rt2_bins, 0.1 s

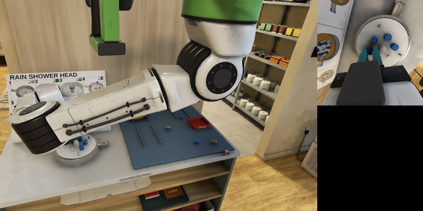R 776 284 904, 11 -19 -98, -88 -48 0, 18. Base. Camera -5 287 1463, 78 -41 -47, -43 -90 7

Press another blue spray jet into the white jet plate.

0 128 128 127 128 128 128 229 128 128 128
